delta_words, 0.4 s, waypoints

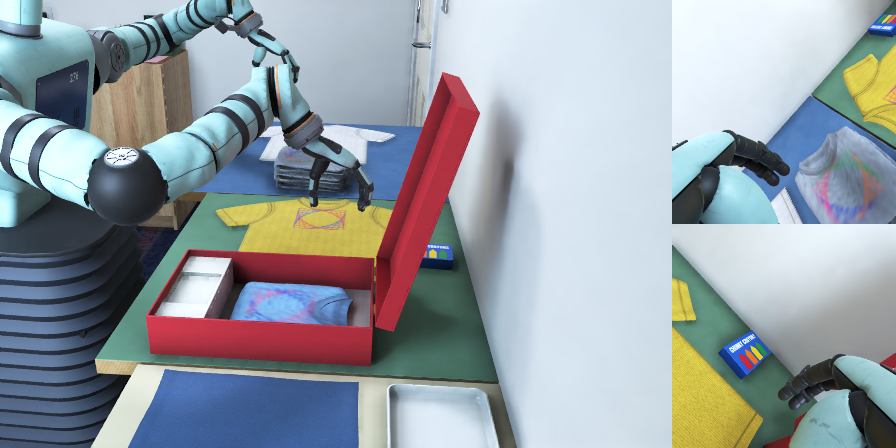R 11 383 931, 0 100 0, 100 0 -7, 63, tips 13 1 105, 18 76 106, 3 77 105. L -132 291 1391, -1 100 0, -100 -1 8, 63, tips 13 -1 105, 18 -77 106, 3 -77 105. Base. Camera 512, 1 41 91, 100 -2 0

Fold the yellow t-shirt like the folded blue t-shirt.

R right 7 down 14 near 5 tipaway 0 close 12t500509500i500494500m500494500 L right 48 down 23 near 66 tipaway 0 close 12t500492500i500506500m500506500
